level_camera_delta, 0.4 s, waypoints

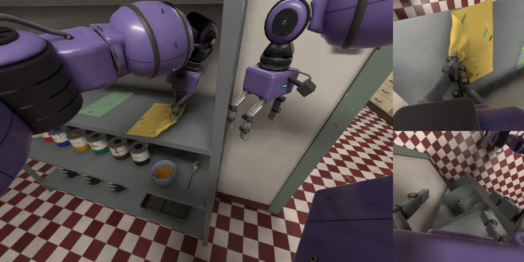R 172 260 349, 0 100 0, -88 0 -48, 128. L -74 272 452, -32 94 9, -90 -34 26, 0. Camera 1231, 0 62 78, 100 0 0

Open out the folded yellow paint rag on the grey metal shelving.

R500500500 L514509496497500489500
